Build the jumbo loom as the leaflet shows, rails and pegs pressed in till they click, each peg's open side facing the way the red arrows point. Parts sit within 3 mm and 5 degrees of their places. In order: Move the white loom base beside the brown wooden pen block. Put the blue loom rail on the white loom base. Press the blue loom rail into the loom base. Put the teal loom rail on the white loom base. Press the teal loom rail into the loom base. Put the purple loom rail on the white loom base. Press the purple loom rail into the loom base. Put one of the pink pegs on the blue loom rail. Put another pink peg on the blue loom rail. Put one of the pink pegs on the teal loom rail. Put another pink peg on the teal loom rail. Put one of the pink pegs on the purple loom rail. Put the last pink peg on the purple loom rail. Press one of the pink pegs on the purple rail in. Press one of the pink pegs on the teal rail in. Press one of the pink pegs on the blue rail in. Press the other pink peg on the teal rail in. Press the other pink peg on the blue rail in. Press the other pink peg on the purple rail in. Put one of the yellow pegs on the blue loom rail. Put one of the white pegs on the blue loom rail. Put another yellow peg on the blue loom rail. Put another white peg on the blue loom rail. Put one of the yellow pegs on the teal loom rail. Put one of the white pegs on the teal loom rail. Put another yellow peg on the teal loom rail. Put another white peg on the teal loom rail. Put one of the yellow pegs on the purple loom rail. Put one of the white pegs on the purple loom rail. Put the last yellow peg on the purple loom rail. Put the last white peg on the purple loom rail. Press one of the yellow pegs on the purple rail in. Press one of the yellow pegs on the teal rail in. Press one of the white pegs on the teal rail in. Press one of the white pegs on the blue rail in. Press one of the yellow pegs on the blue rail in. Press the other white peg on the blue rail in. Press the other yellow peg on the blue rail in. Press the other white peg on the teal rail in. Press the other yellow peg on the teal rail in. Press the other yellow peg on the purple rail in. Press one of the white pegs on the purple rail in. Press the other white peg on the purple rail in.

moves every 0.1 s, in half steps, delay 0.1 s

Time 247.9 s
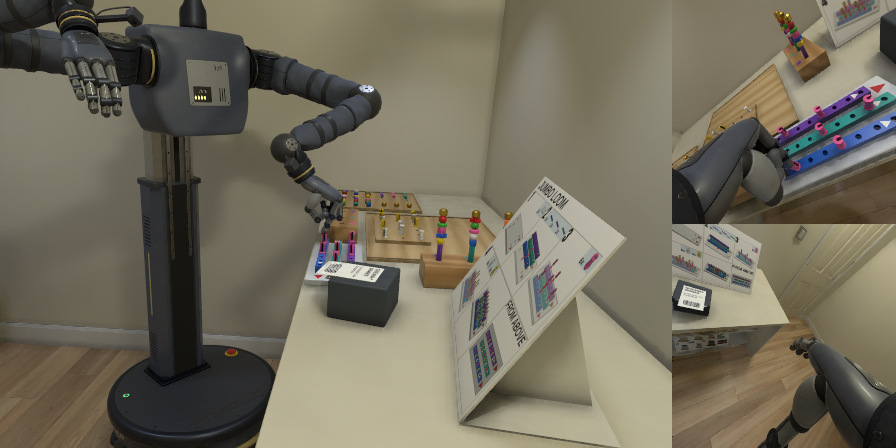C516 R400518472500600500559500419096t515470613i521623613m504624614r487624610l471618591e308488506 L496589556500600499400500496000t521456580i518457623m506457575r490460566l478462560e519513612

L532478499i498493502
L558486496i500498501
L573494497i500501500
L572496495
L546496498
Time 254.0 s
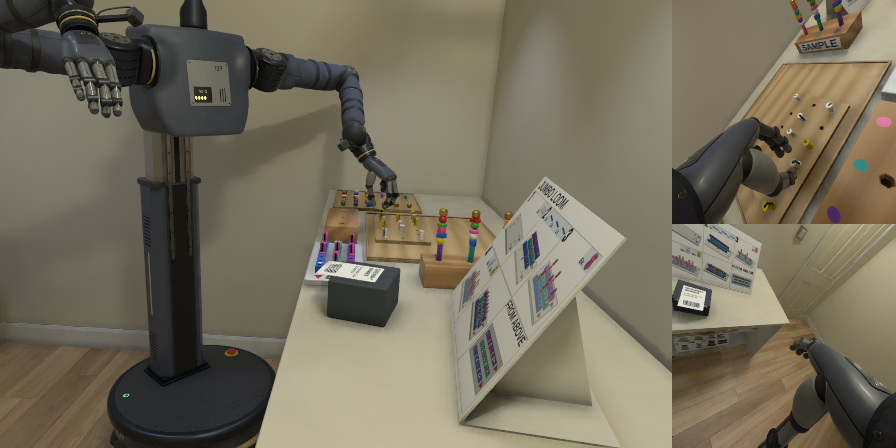C516 R400518472500600500559500419096t515470613i521623613m504624614r487624610l471618591e308488506 L535585621500600500413500550022t515472624i524434625m506434625r490460565l479461559e505496702

L511540534500516500500t500501500i500501500m501500500r501500500l500500501
L505540514500512500500t500497500i500502500m500502500r500500499l500500499
L502526503t500501501i500498501m500499501r500500501l500500501
L500510500500502500500t500501501i500499501
Li500499500m500499500
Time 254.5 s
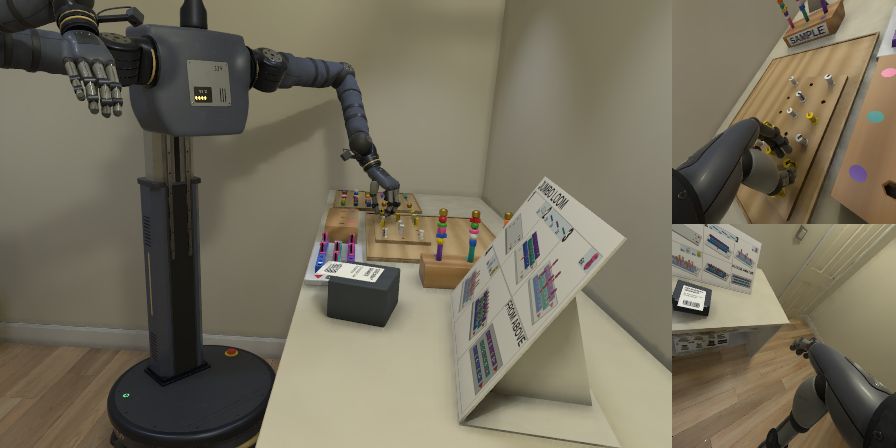C516 R400518472500600500559500419096t515470613i521623613m504624614r487624610l471618591e308488506 L538594629500600500421500561020t515470624i524435625m506435625r490460565l479461559e503494704

hold
L500500500t500501500
L498506504
L496512508
L496510505
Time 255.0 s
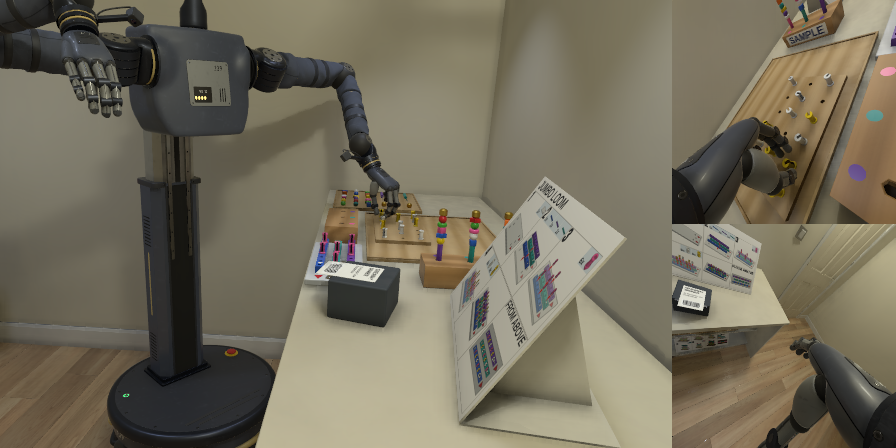C516 R400518472500600500559500419096t515470613i521623613m504624614r487624610l471618591e308488506 L538595629500600500421500561023t515472625i524434625m506434625r490460566l478461560e503495704

hold
hold
Lt500497500i500502500m500502500
Lt500494500i500504500m500504500
Li500504500m500504500
Lt500494500i500505500m500504500
